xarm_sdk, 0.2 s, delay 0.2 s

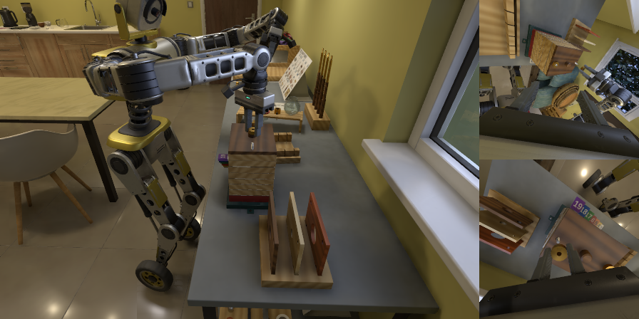R 493 -164 295, 0 1 -100, -87 49 1, 28. L 457 155 409, -3 -74 -68, 33 -64 69, 75. Base. Camera 662 -854 653, -24 80 -55, 96 29 0
right.set_servo_cartesian([492.6, -164.0, 295.0, 179.5, 0.5, -119.6])
right.set_gripper_position(219)
left.set_servo_cartesian([456.8, 154.6, 409.0, 134.5, 15.5, 12.3])
left.set_gripper_position(583)
base.move(0.0, 0.0, 0.0)

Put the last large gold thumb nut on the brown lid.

right.set_servo_cartesian([492.9, -164.9, 282.5, 179.5, 0.5, -119.6])
right.set_gripper_position(0)
left.set_servo_cartesian([456.5, 154.7, 409.1, 134.5, 15.5, 12.3])
base.move(-0.1, -0.1, 0.0)
